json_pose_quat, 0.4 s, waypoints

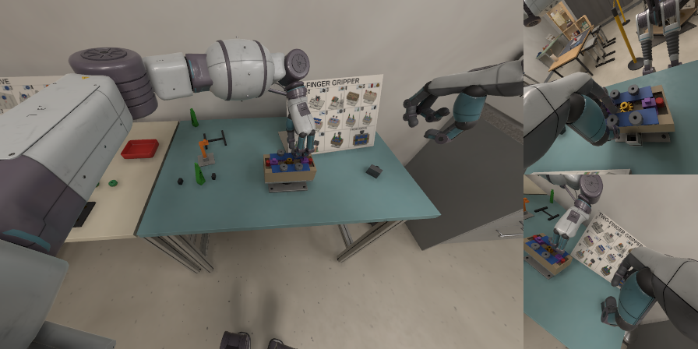R 615 -297 300, 1 0 -100, 90 43 0, 13, tips 24 34 133, 26 82 135, 9 54 93. L 688 -19 132, -1 0 -100, 80 60 -1, 25, tips 22 -35 153, 34 -80 155, 8 -80 154. Base. Head 11 51. Camera 203 15 561, 62 12 -77, 18 -98 0
{"right": {"position": [0.615, -0.297, 0.300], "rotation": [0.003, 0.534, 0.846, 0.000], "gripper": 0.013, "thumb": [0.024, 0.034, 0.133], "index": [0.026, 0.082, 0.135], "middle": [0.009, 0.054, 0.093]}, "left": {"position": [0.688, -0.019, 0.132], "rotation": [0.006, -0.446, -0.895, 0.001], "gripper": 0.025, "thumb": [0.022, -0.035, 0.153], "index": [0.034, -0.080, 0.155], "middle": [0.008, -0.080, 0.154]}, "base": [0.000, 0.000, 0.000], "head": [0.185, 0.885]}

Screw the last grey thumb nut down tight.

{"right": {"rotation": [0.001, 0.535, 0.845, -0.004], "gripper": 0.015, "index": [0.025, 0.082, 0.135]}, "left": {"position": [0.686, -0.018, 0.132], "rotation": [0.000, -0.043, -0.999, 0.008], "gripper": 0.026, "index": [0.034, -0.081, 0.155], "middle": [0.008, -0.081, 0.154]}, "base": [0.000, -0.001, 0.001], "head": [0.180, 0.883]}
